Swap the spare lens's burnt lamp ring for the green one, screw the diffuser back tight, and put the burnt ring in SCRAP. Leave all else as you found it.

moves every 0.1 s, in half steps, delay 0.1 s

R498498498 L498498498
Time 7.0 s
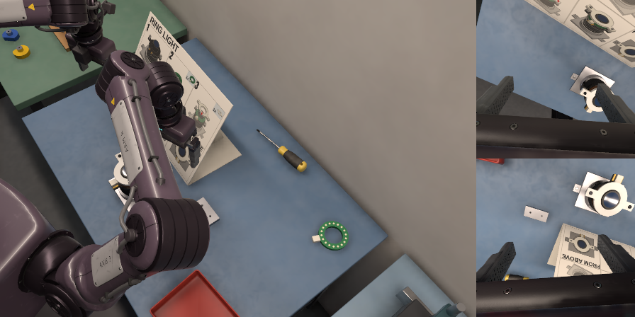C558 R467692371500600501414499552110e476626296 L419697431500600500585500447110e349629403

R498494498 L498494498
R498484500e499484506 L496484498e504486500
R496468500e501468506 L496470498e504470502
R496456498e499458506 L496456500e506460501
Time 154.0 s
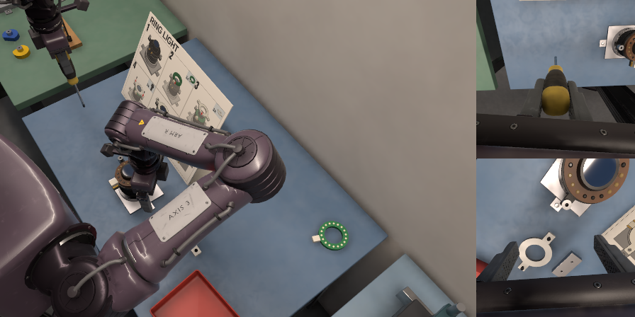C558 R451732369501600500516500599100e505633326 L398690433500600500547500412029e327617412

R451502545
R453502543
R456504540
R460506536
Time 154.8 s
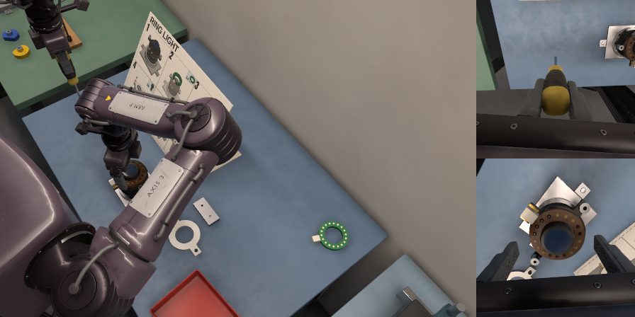C558 R434736386501600500516500599100e489637345 L398690433500600500547500412029e327617412

hold
hold
R500500498502500500494
R500504498
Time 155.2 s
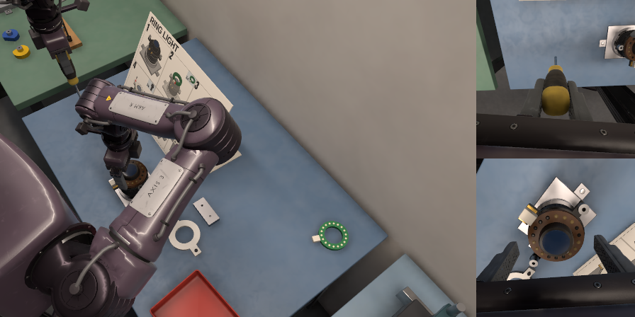C558 R434736386501600500516500599100e489638345 L398690433500600500547500412029e327617412

R500508498500500500500
R502508498
R502510498
R502514496
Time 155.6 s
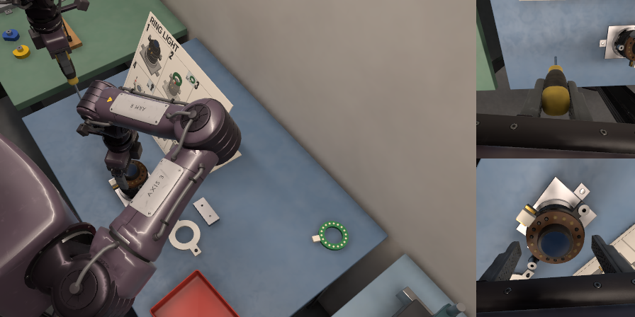C558 R434738386501600500516500599094e489639346 L398690433500600500547500412029e327617412

R500516496
R500516496
R500512496
R500506498
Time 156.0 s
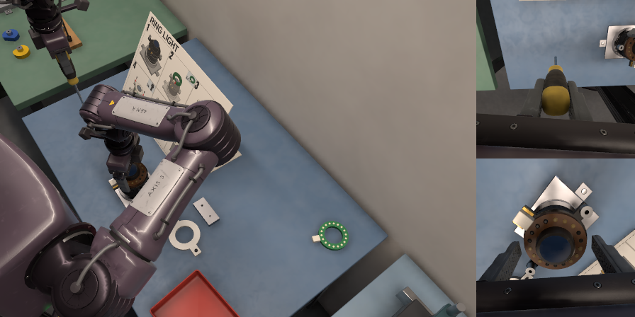C558 R434741386501600500516500599094e489641346 L398690433500600500547500412029e327617412

R500502498
hold
R498500496500500500493
hold
R500498496500500500493
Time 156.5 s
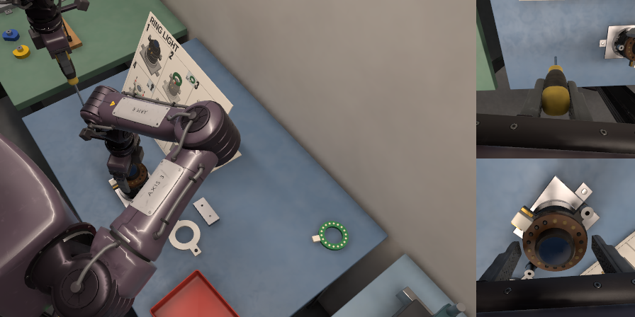C558 R434742386501600500516500599094e488641347 L398690433500600500547500412029e327617412

R500498498500500500493
R500498498
hold
R500498496500500500493
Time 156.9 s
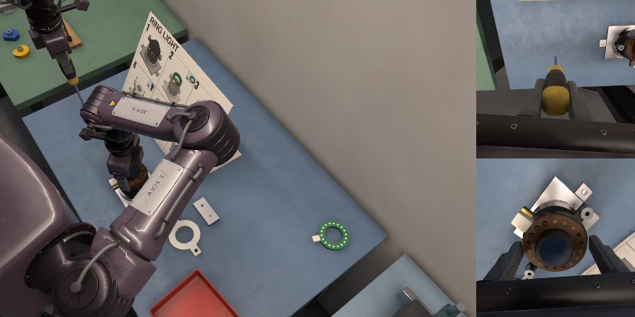C558 R434742386501600500516500599082e488641347 L398690433500600500547500412029e327617412

R500498496500500500493
R500500496502500500493
hold
R500500498500500500493
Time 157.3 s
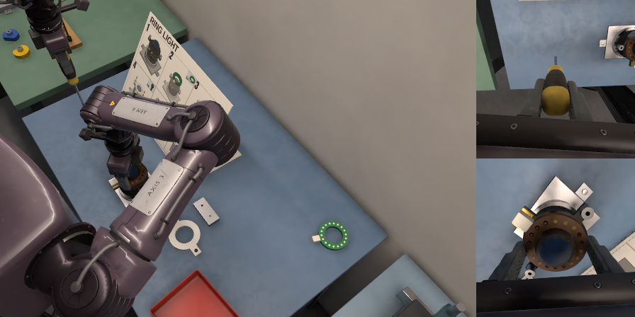C558 R434742386501600501516499599079e489641346 L398690433500600500547500412029e327617412

hold
hold
hold
R500496496
R500494496
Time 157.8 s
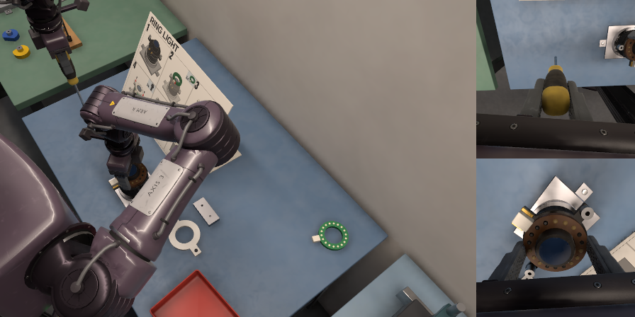C558 R434742386501600500516500599078e488641347 L398690433500600500547500412029e327617412

R498492498
R498490498
R498490498
R500490496
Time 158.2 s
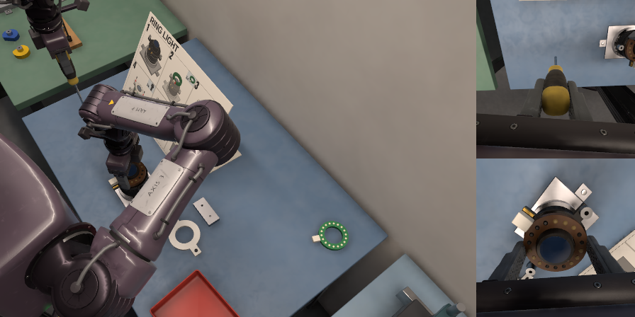C558 R434740386501600500516500599078e488640346 L398690433500600500547500412029e327617412

R500486496
R502484498
R502482498
R500482498
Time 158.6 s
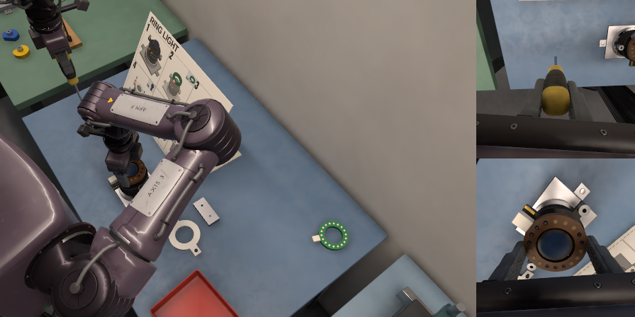C558 R434737386501600500516500599078e489639345 L398690433500600500547500412029e327617412

R500480498
R498478498
R498480496
R498484496
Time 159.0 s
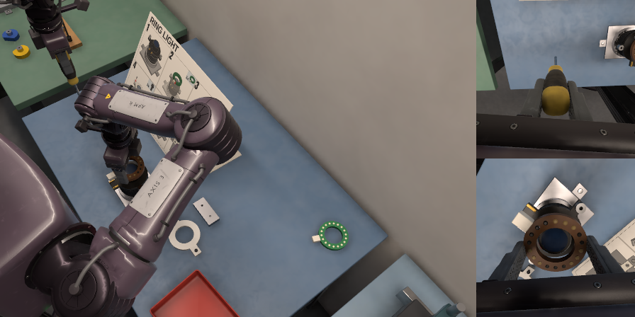C558 R434733386501600500516500599078e489636345 L398690433500600500547500412029e327617412

hold
hold
hold
R513498487500502500500
